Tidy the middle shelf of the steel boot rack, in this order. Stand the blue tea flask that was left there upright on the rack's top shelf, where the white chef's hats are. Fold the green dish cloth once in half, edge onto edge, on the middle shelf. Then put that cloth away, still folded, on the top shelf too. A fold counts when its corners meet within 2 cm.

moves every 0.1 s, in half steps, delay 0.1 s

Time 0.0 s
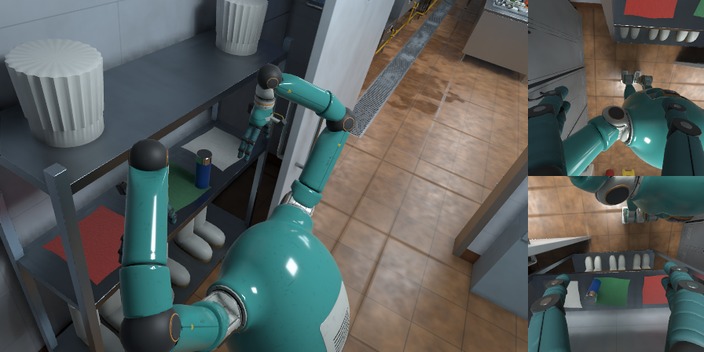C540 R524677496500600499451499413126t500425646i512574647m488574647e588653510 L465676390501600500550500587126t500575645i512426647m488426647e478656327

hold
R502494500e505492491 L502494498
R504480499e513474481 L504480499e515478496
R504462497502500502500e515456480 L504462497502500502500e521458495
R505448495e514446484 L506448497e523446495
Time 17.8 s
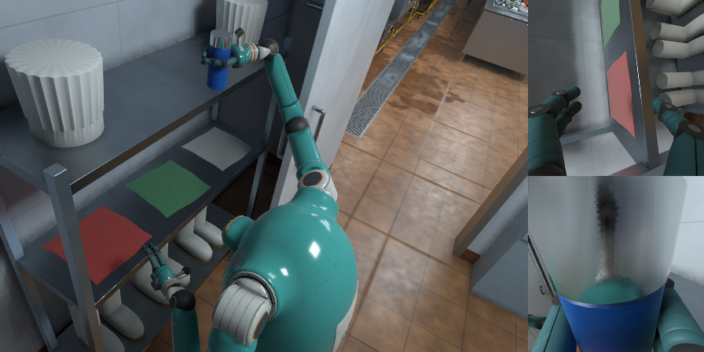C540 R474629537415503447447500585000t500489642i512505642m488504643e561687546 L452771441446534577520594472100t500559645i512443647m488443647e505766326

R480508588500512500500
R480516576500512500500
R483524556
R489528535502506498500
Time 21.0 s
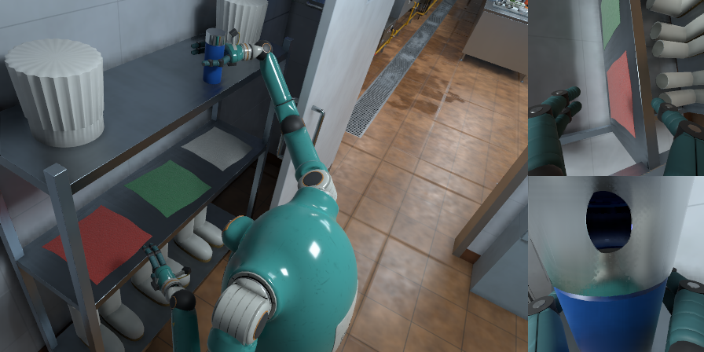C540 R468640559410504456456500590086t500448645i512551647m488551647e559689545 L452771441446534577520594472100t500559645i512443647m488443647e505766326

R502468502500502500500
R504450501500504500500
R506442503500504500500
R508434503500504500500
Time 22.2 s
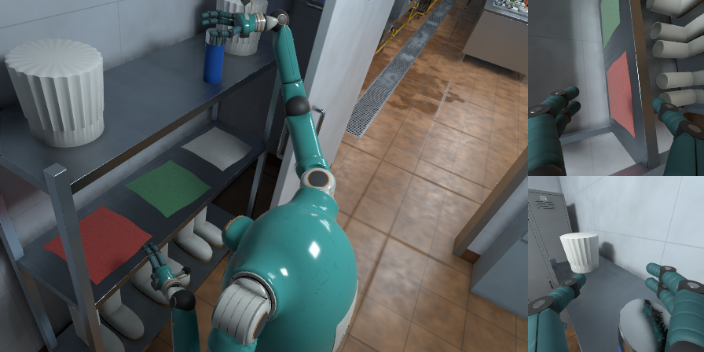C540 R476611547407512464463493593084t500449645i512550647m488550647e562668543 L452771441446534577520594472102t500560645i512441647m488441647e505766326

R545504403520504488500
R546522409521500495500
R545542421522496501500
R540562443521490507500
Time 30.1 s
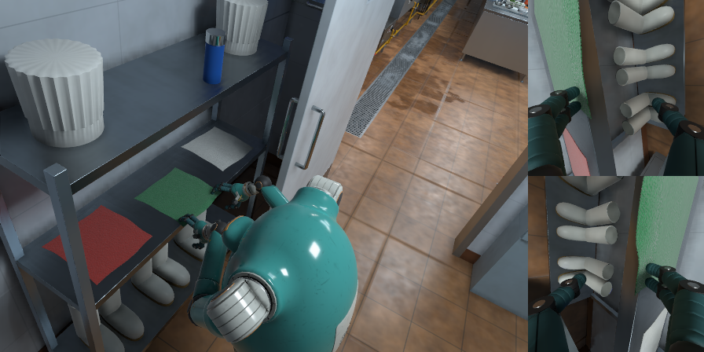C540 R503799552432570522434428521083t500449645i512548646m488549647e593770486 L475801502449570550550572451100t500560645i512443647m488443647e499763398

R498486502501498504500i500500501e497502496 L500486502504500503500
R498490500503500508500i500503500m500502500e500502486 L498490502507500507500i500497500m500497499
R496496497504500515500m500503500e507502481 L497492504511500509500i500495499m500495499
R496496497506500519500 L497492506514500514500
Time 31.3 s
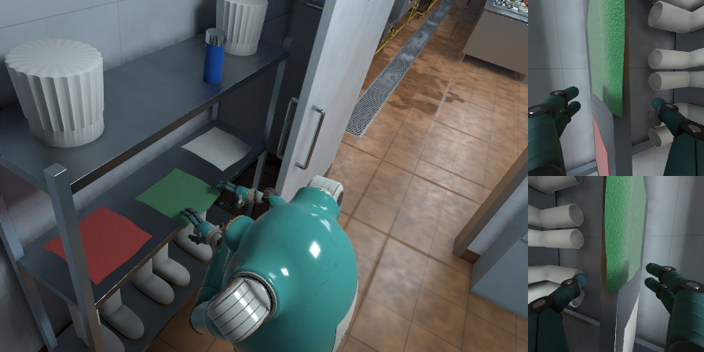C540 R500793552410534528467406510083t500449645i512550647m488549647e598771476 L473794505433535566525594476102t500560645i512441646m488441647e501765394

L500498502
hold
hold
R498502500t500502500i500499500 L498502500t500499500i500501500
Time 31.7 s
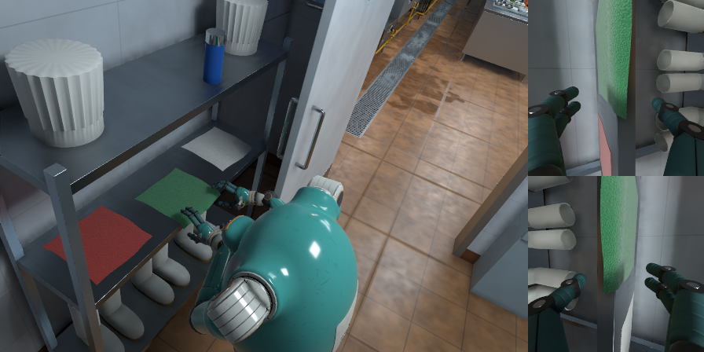C540 R500793552409531529471405509083t500449645i512550647m488549647e598772476 L473793506432531567522595479103t500560645i512441646m488441647e501765394

R489502507t500506500i500495500m500496499 L489502507t500495500i500505500m500504500
R480504512 L480502512
R485502510i500495500m500496500 L485502510t500496500i500505500m500504500
Ri500495500m500495500 Lt500498500i500506500m500504500
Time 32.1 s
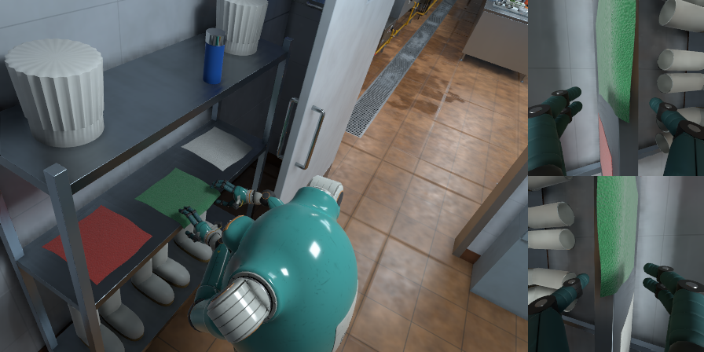C540 R497793554409531529471405509074t500454645i512545647m488546646e595772478 L470793508432531567522595479094t500556645i512445646m488444647e500764395

Ri500495500m500495500 Lt500498500i500506500m500504500
Rt500502500i500495500m500495500 Lt500498500i500506500m500504500
Rt500505500i500495500m500495500 Lt500497500i500506500m500504500
Ri500495500m500495500 Lt500497500i500506500m500504500
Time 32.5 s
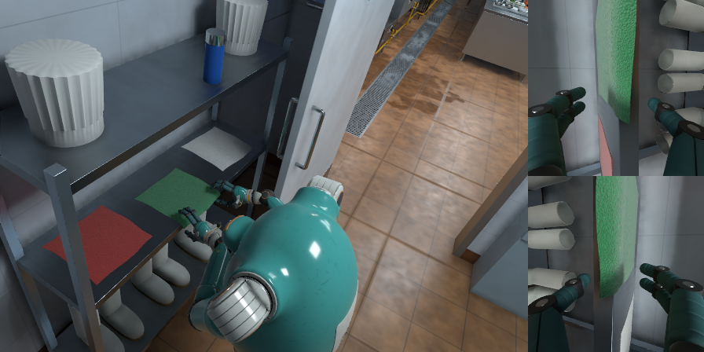C540 R497793554409531529471405509067t500456645i512540647m488540646e595772478 L470793508432531567522595479087t500554645i512452646m488449647e500764395

R502500498t500505500i500495500m500495500 Lt500496500i500505500m500504500
Rt500505500i500495500m500495500 Lt500496500i500505500m500505500
R502502498t500505500i500495500m500495500 Lt500496500i500505500m500505500
Rt500505500i500495500m500495500 Lt500496500i500505500m500505500
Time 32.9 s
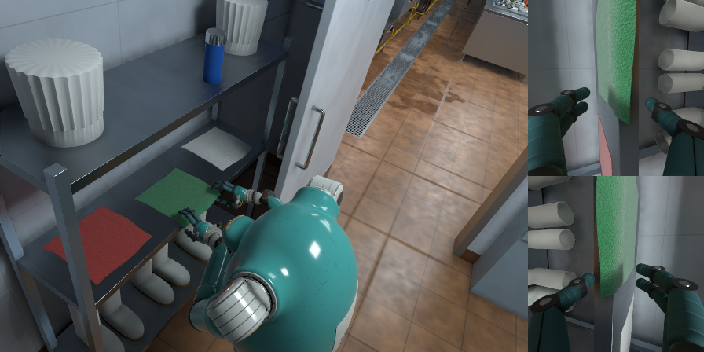C540 R497793554409531529471405509055t500462645i512534647m488535646e595772478 L470793508432531567522595479077t500549645i512458646m488454647e500764395

Rt500505500i500495500m500495500 Lt500496500i500505500m500505500
R502500498t500505500i500495500m500495500 Lt500496500i500505500m500505500
Rt500505500i500495500m500495500 L502500498t500496500i500505500m500505500
R502500498t500505500i500495500m500495500 Lt500495500i500505500m500505500
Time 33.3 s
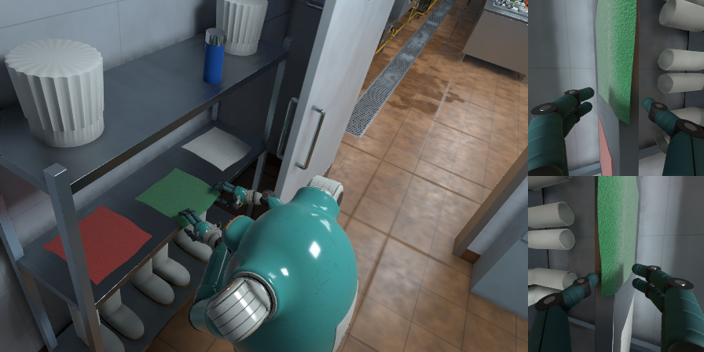C540 R498793553409531529471405509044t500468645i512529647m488529647e596772477 L470793507432531567522595479067t500545645i512463646m488459647e500764395

Rt500505500i500495500m500495500 Lt500495500i500505500m500505500
Rt500505500i500495500m500495500 Lt500495500i500505500m500505500
R502500498t500505500i500495500m500495500 L502500498t500495500i500505500m500505500
Rt500505500i500495500m500495500 Lt500495500i500505500m500505500
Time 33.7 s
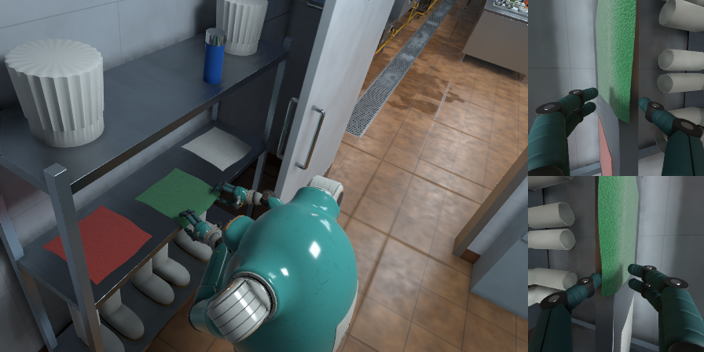C540 R498793553409531529471405509032t500474645i512523647m488524647e596772477 L471793507432531567522595479055t500539645i512469646m488465647e500764395

R502500498t500505500i500495500m500495500 Lt500495500i500505500m500505500
Rt500505500i500495500m500495500 L502502500t500495500i500505500m500505500
R502500500t500505500i500495500m500495500 L502502498t500495500i500505500m500505500
R502500500t500504500i500495500m500495500 L502500498t500495500i500505500m500505500
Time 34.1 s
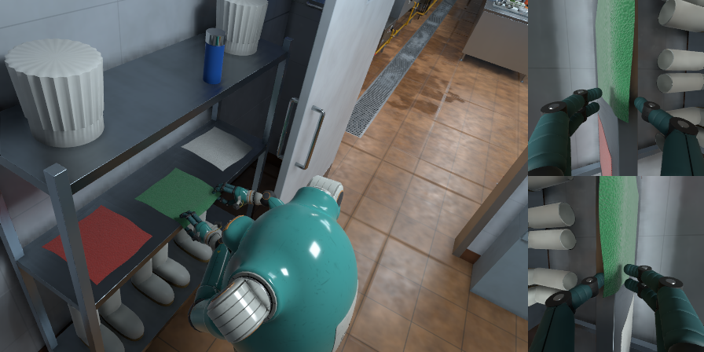C540 R498793553409531529471405509021t500480645i512517647m488518647e596772477 L471793507432531567522595479044t500533645i512474646m488470647e500764395

R502500498t500504500i500495500m500495500 L502500498t500495500i500505500m500506500
R502500498t500504500i500495500m500495500 Lt500495500i500505500m500506500
Rt500504500i500495500m500495500 L502500500t500495500i500505500m500506500
R502500500t500504500i500495500m500495500 Lt500495500i500505500m500506500
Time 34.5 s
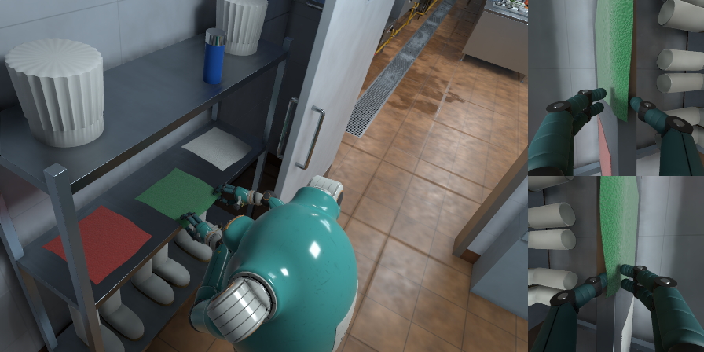C540 R499793553409531529471405509011t500485645i512512647m488512647e597772477 L471793507432531567522595479032t500527645i512480646m488477647e501764395

Rt500504500i500495500m500495500 L502500498t500495500i500505500m500506500
Rt500504500i500495500m500495500 L502500498t500495500i500505500m500506500
R500500498t500504500i500495500m500495500 L502500498t500495500i500505500m500506500
Rt500504500i500494500m500495500 Lt500495500i500505500m500506500
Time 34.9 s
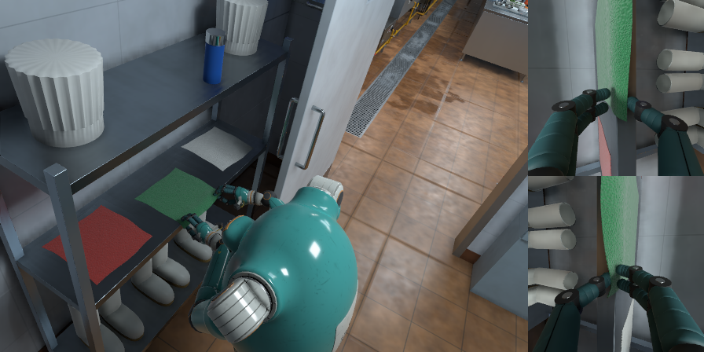C540 R499793553409531529471405509001t500489645i512507647m488507647e597772476 L472793507432531567522595479020t500521645i512486646m488484647e501765394

Rt500505500i500494500m500495500 L502500498t500495500i500505500m500506500
Rt500505500i500494500m500494500 Lt500495500i500505500m500506500
Rt500506499i500495499 Lt500495500i500505500m500506500
Rt500506497i500493497m500494497 L500500500t500495500i500505500m500506499
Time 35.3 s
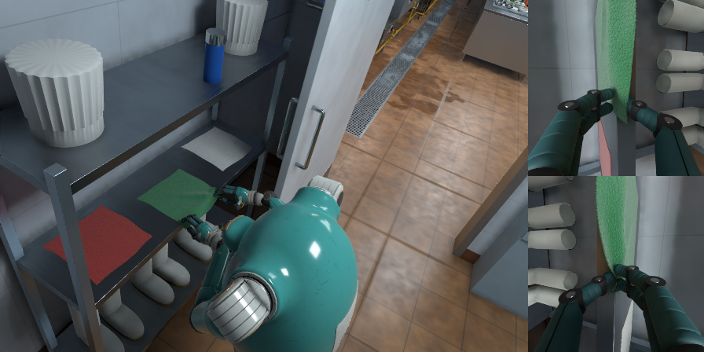C540 R499793553409531529471405509000t500490647i512504649m488505648e597772476 L472793506432531567522595479008t500516645i512491647m488490647e501765394

Rt500516492i500486493m500487493 Lt500495500i500505500m500506499
Rt500524486i500479489m500480489 Lt500495500i500505500m500506500
Rt500527485i500478488m500478489 L500500500t500495500i500505500
Rt500526485m500479489 Lt500495500i500505500m500506500
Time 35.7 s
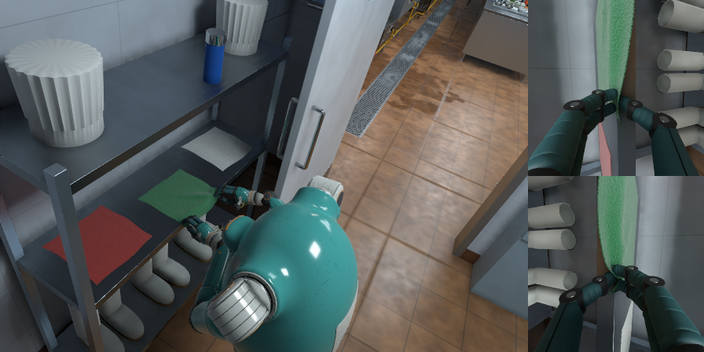C540 R499793552409530529471405509000t500492646i512503647m488504647e597772476 L472793506432531567522595479000t500511646i512496647m488494648e501765394

Lt500494500
Lt500497499i500503499m500505498
Lt500487494i500511495m500513494
Lt500478488i500518491m500520490
R500502500 L502500500t500472484i500522488m500525487
R509498495499500496500 L511496493496500497500e495504495
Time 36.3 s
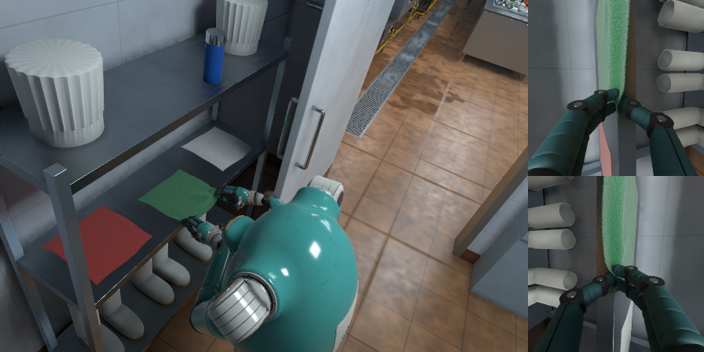C540 R499793552409531529471405509000t500492646i512503647m488503647e597772476 L473793506432530567522595479000t500510646i512498647m488494648e501765394

R522492489497500492500 L522492487493500493500e500506488
R535482482496500487500e524496483 L533486478491500491500
R544474475496500485500 L542476473489500489500
R546470474494502481500 L546470470486500486500t500475485
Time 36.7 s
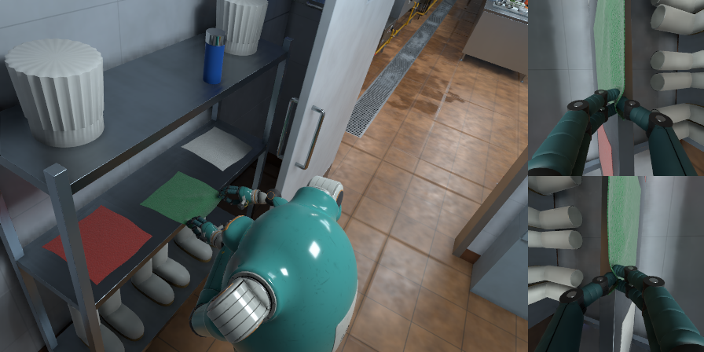C540 R506790549412539528463408511000t500492646i512502647m488503647e602771473 L479790502435539565528592473000t500508646i512498647m488499647e503767391

R541466477493500479500 L542464475484500484500e506502501
R522460489493500477500 L520458488482498484500e481488520
R497458504491500475500 L496456501480498481500e477480533
R480454515491502475500 L478452513480500481500e480474542
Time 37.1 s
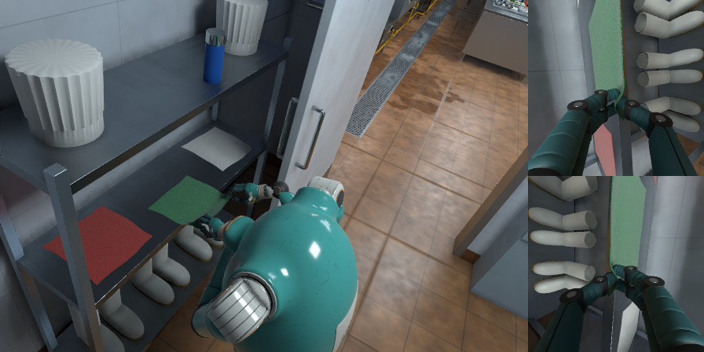C540 R510781546420554525449416516000t500492646i512502647m488503647e605769477 L484781499440554559539584462000t500508646i512497647m488499647e501765394

R473454521493502475500 L469454518482500482500e470468546
R465454524493500475500 L461456521482500482500e457458553
R458456529493500475500 L452458526480500483500e460452555
R453460532493502475500 L448460529482500484500e471452555
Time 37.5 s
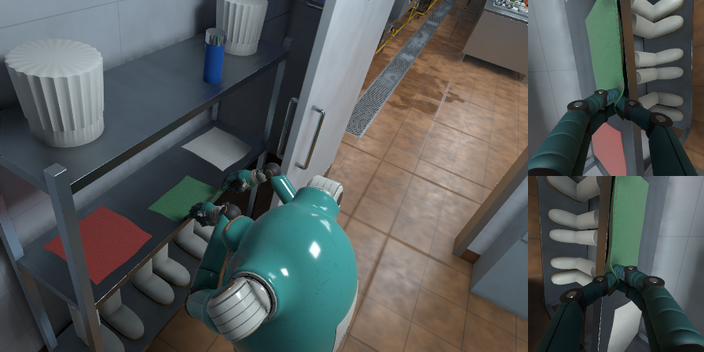C540 R503772550430568522435427520000t500492646i512502647m488503647e595767495 L477772504449569551549572451000t500508646i512497647m488499647e494757405

R455466532493502477500 L452466528484500484500e475454549
R464472526494500481500 L459474521487500488500e469456538
R473476521498500486500 L468478516491500491500e464458528
R486488512 L479490507495498495500e474474513
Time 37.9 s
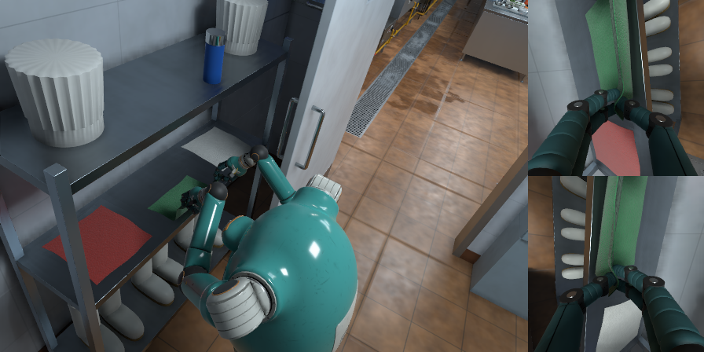C540 R495766554440578519426437523000t500492646i512502647m488503647e582761509 L469766509456578545555562445000t500508646i512497647m488499647e488747414

hold
R501500504
L496500497
R499500504
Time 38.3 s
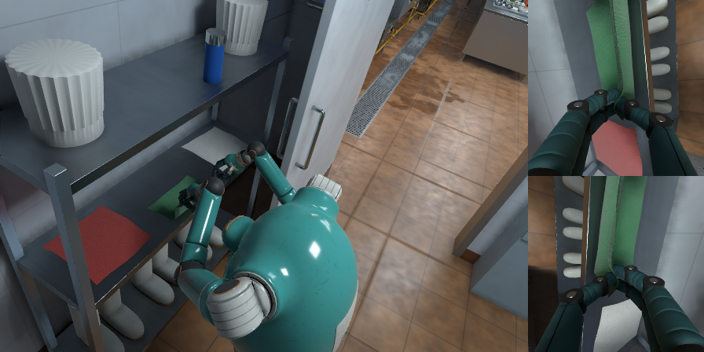C540 R494766555441578519425438524000t500492646i512502647m488503647e581761510 L468765509457579544556561445000t500508646i512497647m488499647e487746414

hold
R497500504500500498500 L494502497
R487502508499500496500 L486504500498500498500
R474504515499500494500 L473508507495500495500
R461510521497500490500 L462512511491498493500
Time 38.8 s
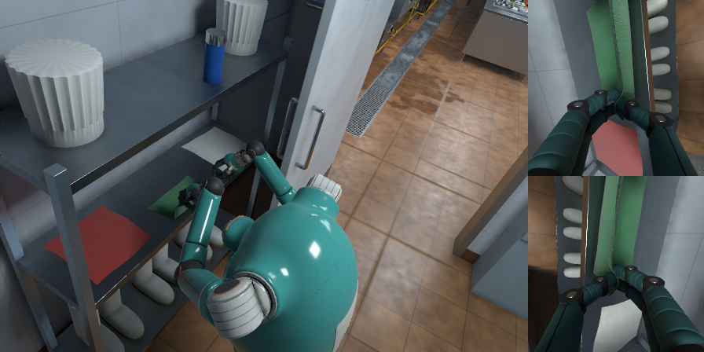C540 R492766555442580518424440524000t500492646i512502647m488503647e578760512 L467766510458580543557560444000t500508646i512497647m488499647e486745415

R456516525498500488500 L456518514491498493500
R458526525498500488500 L455530518491500493500
R462536525498502488500 L455540518491500493500
R464538526498502488500 L457544519491500493500
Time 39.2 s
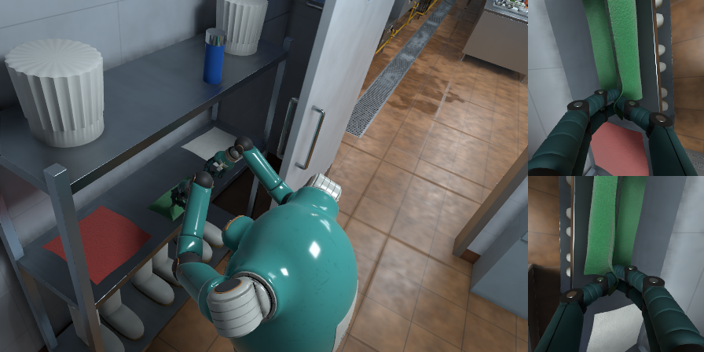C540 R484771559449585516419447526000t500493646i512502647m488503647e569756516 L459770513463585538560553440000t500508646i512497647m488499647e484738420

R464540526498500488500 L457546519491502493500
R464540528498500488500 L457544519493506495500
R464540528497500490500 L455544518496510497500
R464538526499500492500 L455542518498516500500
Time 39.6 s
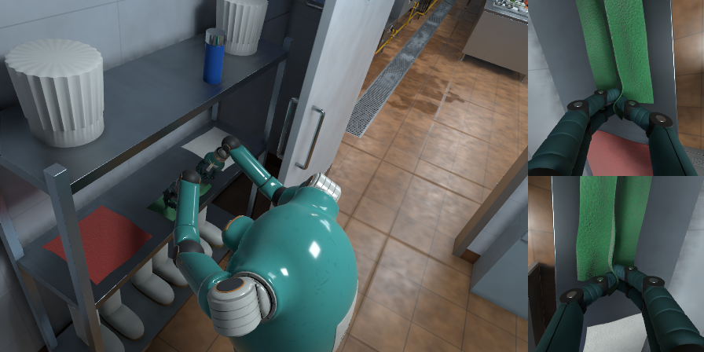C540 R476779563457589513415455527000t500493646i512502647m488503647e559752518 L451779518469589534561546436000t500508646i512497647m488499647e483730425

R469534524499500492500 L460538515502520502500
R475524521 L466528510503520504500
R482516518 L471522504505518505500
R486510514502500498500 L475514503505518505500
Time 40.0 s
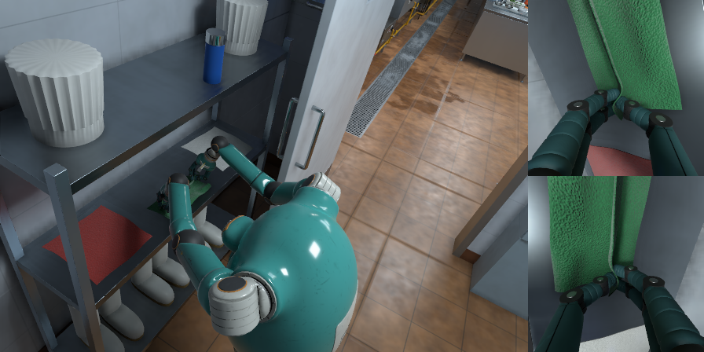C540 R469785567460591512413459528000t500493646i512502648m488503647e552748519 L445785522473588540551548429000t500508645i512497648m488499647e482726427

R488508513 L478512499505516507500
R492504511 L480508497505512505500
R497504510 L486508496504508503500
L488506496
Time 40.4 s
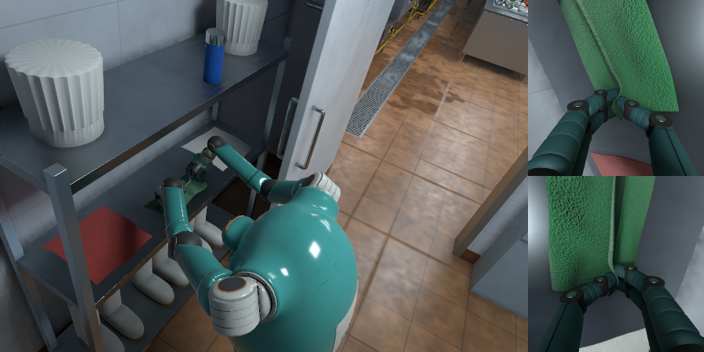C540 R467787568461591512413459528000t500493646i512502647m488503647e550747520 L442787523475585547542553426000t500508645i512497648m488499647e480727425

hold
hold
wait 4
R501500506
R499498506 L486502498500502502500
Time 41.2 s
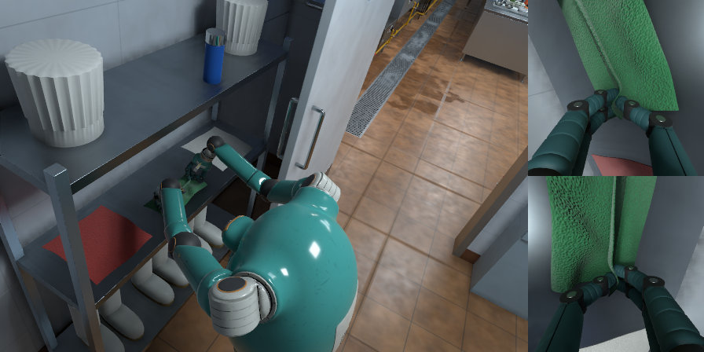C540 R466787568461591512413459528000t500493646i512502648m488503647e550747520 L442787523475585547541553426000t500508645i512497648m488499647e480727426

R495494507 L479498503501504504500
R493496509 L477498505503504504500
R493498509 L479500503505504505500
R495502507 L482504502505504505500
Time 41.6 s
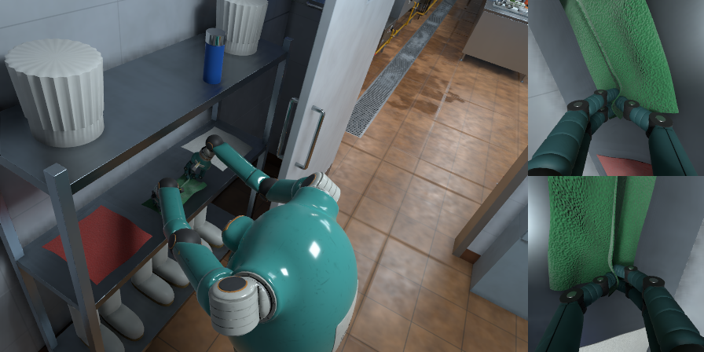C540 R465786569461591512413459528000t500493646i512502648m488503647e548746520 L439786525475583551538556427000t500508645i512497648m488499647e480725427

R497504506 L484508498505502505500
R499504506 L486508498505502505500
R499502506 L488508496
L488506496502500502500
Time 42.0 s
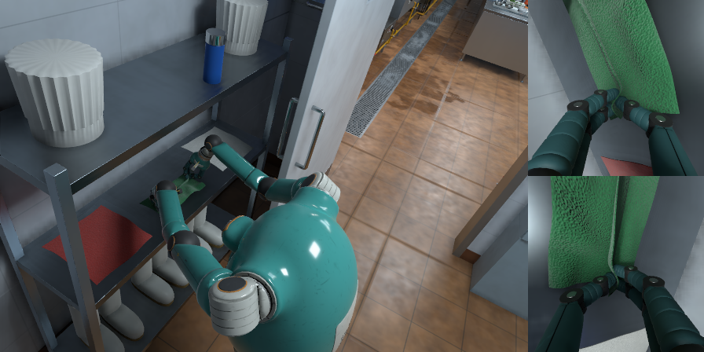C540 R464787570461591512413459528000t500493646i512502648m488503647e547745520 L437786526474580554535560428000t500508645i512497648m488499647e479726426

hold
hold
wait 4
R501496504 L493498495498496500500
R501490504 L493490495498494500500
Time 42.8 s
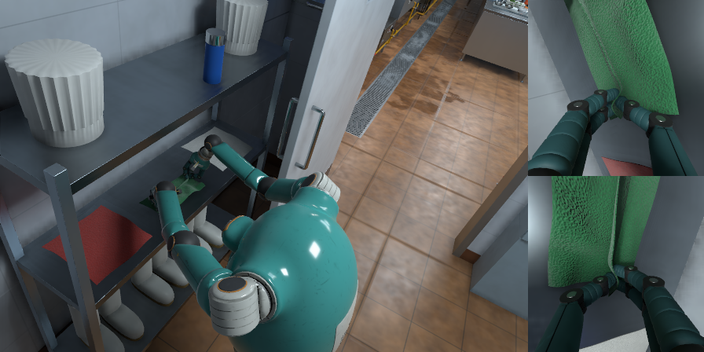C540 R464786570461591512413459528000t500493646i512502648m488503647e547745520 L437786526474580554536560429000t500508645i512497648m488499647e479726426

R501484506 L492486497498492502500
R501484506 L490488497498490502500
R497488506500502500500 L488490498500490502500
R495492507 L484494500504490503500
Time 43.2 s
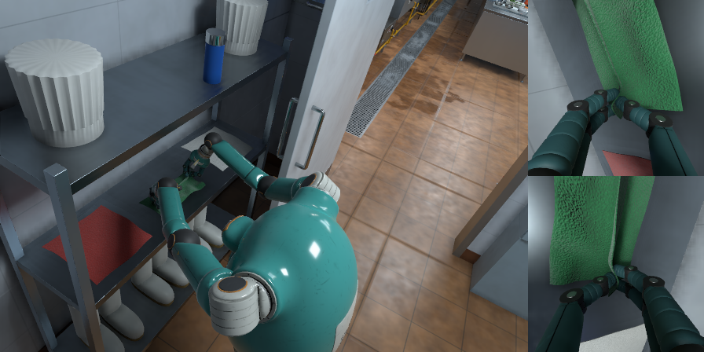C540 R463783570461591512413459528000t500493646i512503648m488503647e547744521 L436783526471580552540560431000t500508645i512497648m488499647e479724427

R495496507502504498500 L482498500505490505500
R495496509 L482498500505492505500
R495496507500502500500 L484500500505492505500
R495498507500502500500 L484502500505492505500m500520489
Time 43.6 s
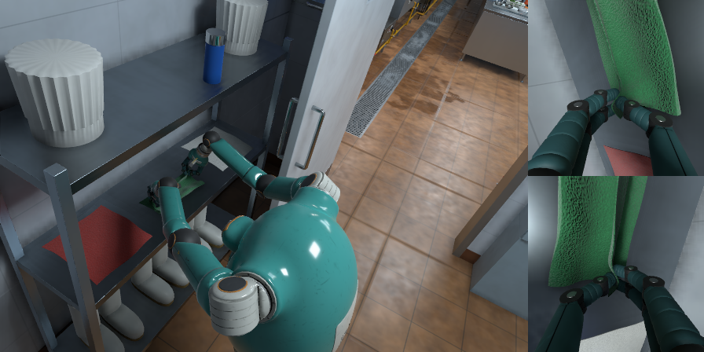C540 R462782571461591513414459530000t500493646i512503648m488503647e545743521 L434782527466577554543564436000t500508645i512497648m488499647e480725427

R497502508 L486504500505492507500
R497504508502502500500 L486506500505494507500
R497504508502504500500 L488508498507494507500
R497504508 L488506498507494507500
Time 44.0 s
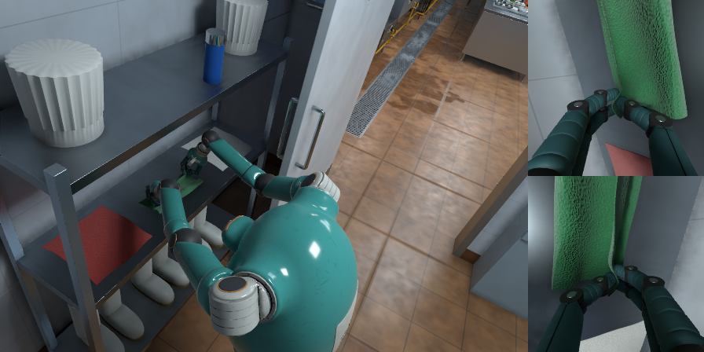C540 R460783572461591514415459532000t500493646i512503648m488503647e544742521 L432782528461573556543568441000t500508645i512497648m488499647e480725427

R497504506500502498500 L488508498507494507500
R497504508 L488508498507496507500
R497506508502502498500 L488512496507496507500
R499508506502502500500 L488512498507496507500
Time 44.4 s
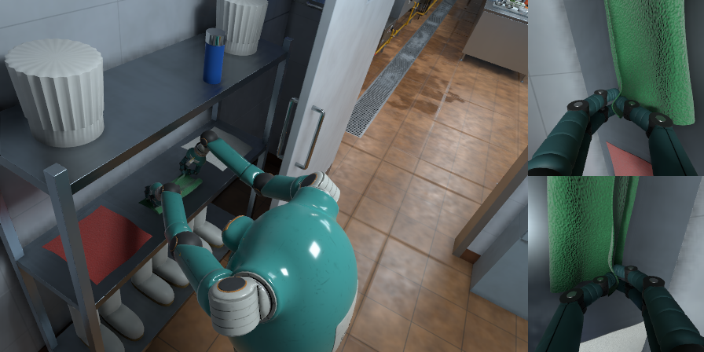C540 R459783572462591515415459533000t500493646i512503648m488503647e542741521 L431783529456568559542573446000t500508645i512497648m488499647e481728426

R499514504 L490518497505496507500
R501516506 L494518497505498507500
L495514495
R501504504
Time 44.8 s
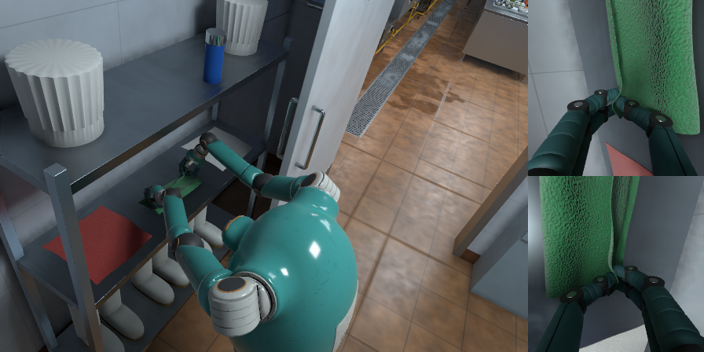C540 R459786573461591515415459534000t500493646i512503648m488503647e542742521 L430786529453564561540577450000t500508645i512497648m488499647e482729426

hold
hold
hold
R506492501 L497494494496500497500
R510480499502498500500 L499480492493500495500
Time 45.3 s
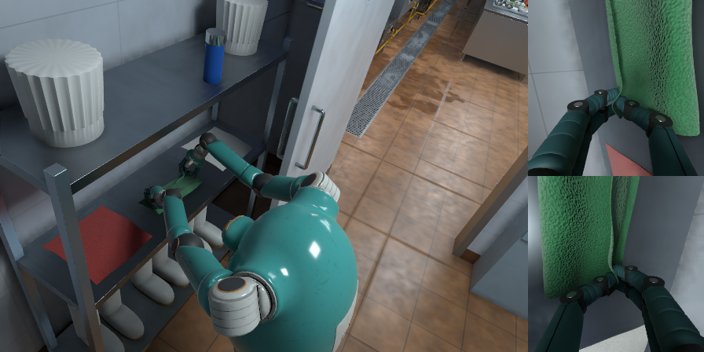C540 R459785572461591515415459534000t500493646i512503648m488503647e542742521 L431785529454565560541576449000t500508645i512497648m488499647e482729425

R514466498502496502500 L503466490489498492500
R519456496502496502500 L510458487485498492500
R527450491503496504500 L518452482485496490500
R536452485505494507500e539524497 L527452477485494488500
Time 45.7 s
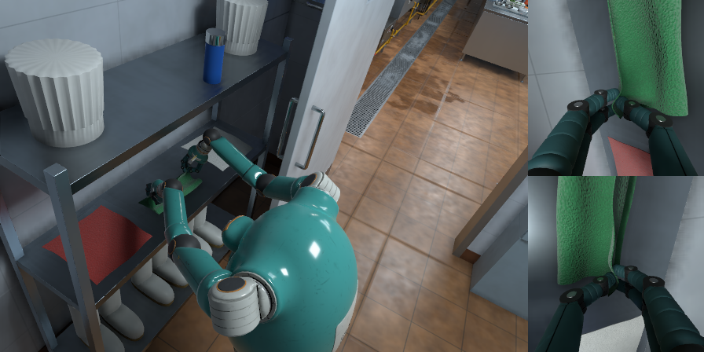C540 R462776571458590515416456531000t500493646i512503648m488503647e547743522 L434776527458573554546568443000t500508645i512497648m488499647e480729424

R545458478505494509500 L536458472485492490500
R550466474505496511500 L542464469487492492500
R554474473504496513500 L547474466491490495500e500522486
R556480471504496513500 L549480464494490497500
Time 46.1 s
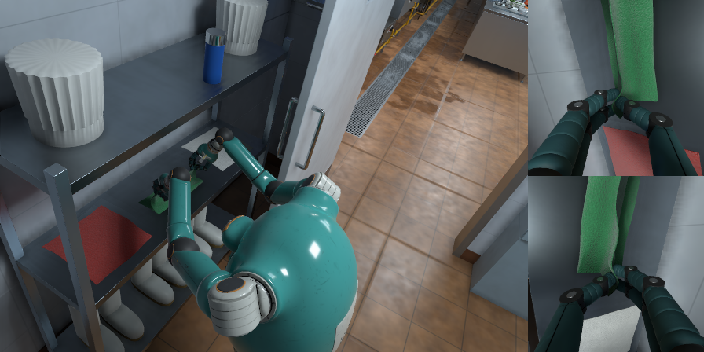C540 R472768565450585517419448527000t500493646i512503648m488503647e558751519 L444768522461580546553560440000t500508645i512497648m488499647e480732422

R556488471504496513500 L551486464498492500500
R557496469504496513500 L553494463501494504500
R557502469504498513500 L555502463505494507500
R554504471504498513500 L555506463509496509500m500519489
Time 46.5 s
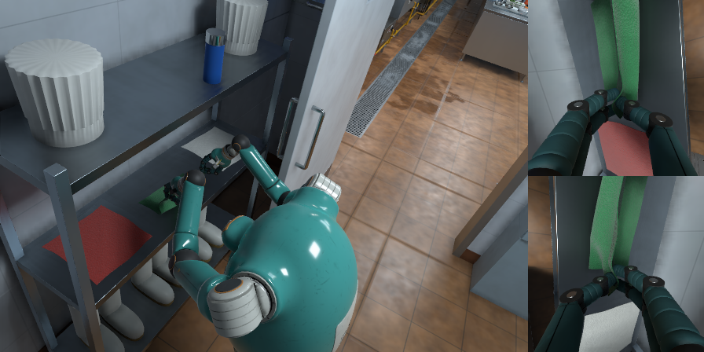C540 R484767559442579519424439524000t500492646i512502648m488503647e572758513 L456766515458579545555562443000t500508645i512497648m488499647e483741417

R554506471504498515500 L555508463511496511500
R554508471506500515500 L555510463511496511500
R550508472506500513500 L553510467509496509500
R546506476504498513500e551520450 L548508470509496509500
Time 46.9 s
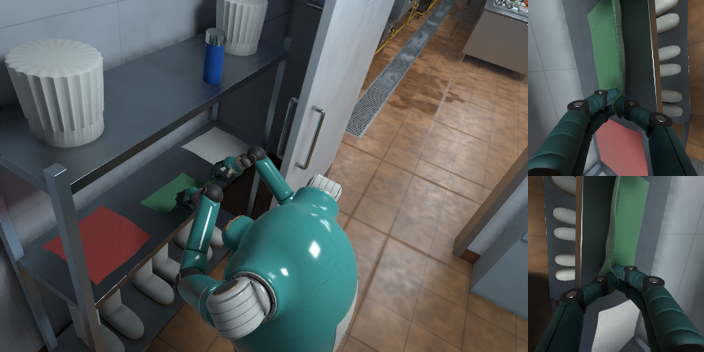C540 R495768553434572522431431522000t500492646i512502647m488503647e586764504 L469768508452572550551569449000t500508645i512497648m488500647e489752409

R537506481503498510500 L538506475507496507500
R526506485503500506500 L529506480505498505500
R515504492501500504500
L503502496
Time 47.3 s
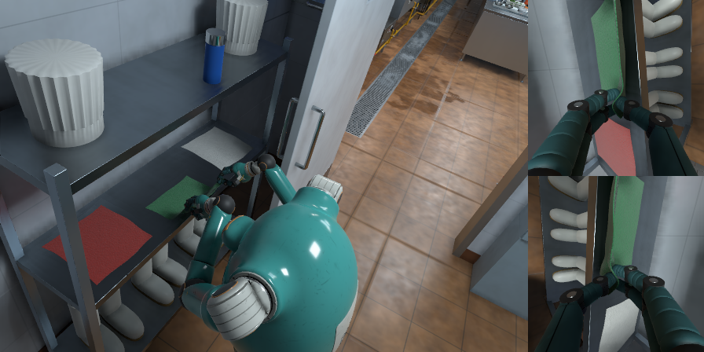C540 R501768549430568523435427521000t500493646i512502647m488503647e592766497 L475768504449568552549573452000t500508645i512497648m488500647e492756405

hold
hold
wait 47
R489498509499500494500 L485500506496500497500
R476496517497500490500 L472498514491500493500
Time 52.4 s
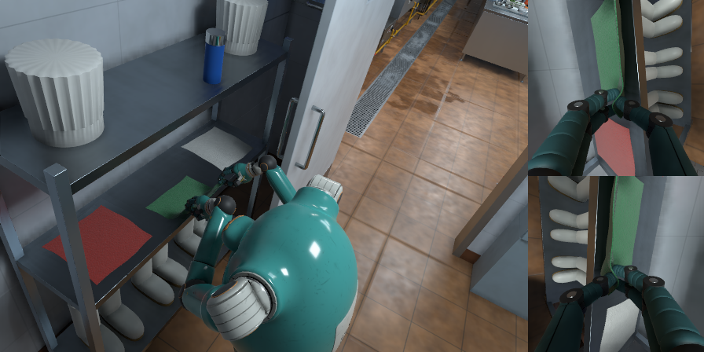C540 R501769549430568522435427521000t500493646i512502647m488503647e591766498 L475769504449569552549573452000t500508645i512497648m488500647e491755406

R463496523496502483500 L457498523487498488500e478468531
R458496527494502481500 L450498526486498486500
R454496528495502479500 L446500527486500486500
R454498530495502479500 L446502527486502486500
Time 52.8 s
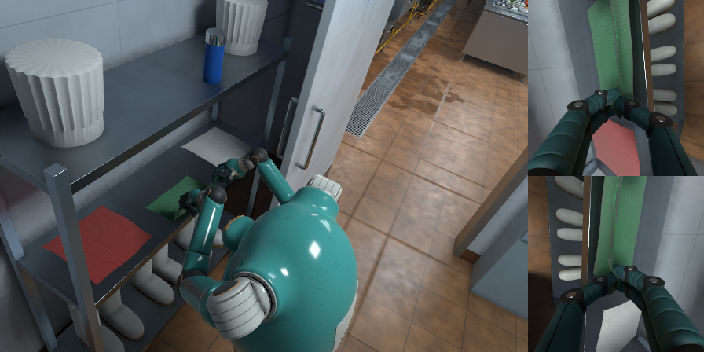C540 R493768554439577520427436524000t500493646i512502647m488503647e580762509 L466768509455577545555564446000t500508645i512497648m488500647e487747413

R456512530494502481500 L446516525486502486500
R456524530494502481500 L448528525485504488500
R458534529496500483500 L450538524487504490500
R460538529496500485500 L453542522491504493500
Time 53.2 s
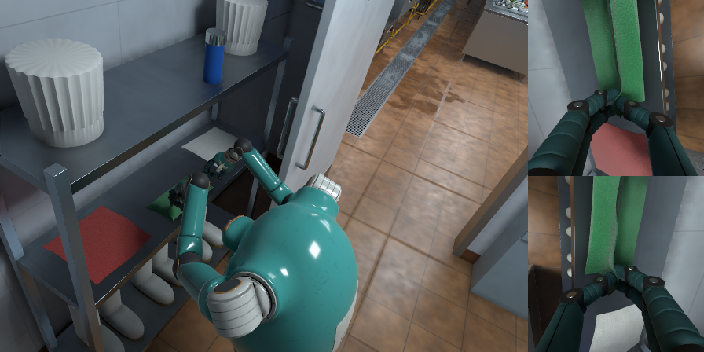C540 R483771559450585516419448527000t500493646i512502647m488503647e568756516 L456772514464585538559552438000t500508645i512497648m488500647e484737421

R462544527498500488500 L455546520493506495500
R462542527497500490500 L457544519496508497500
R464542526497500490500 L459542517502508502500
R469536524499500492500 L462540515503508504500
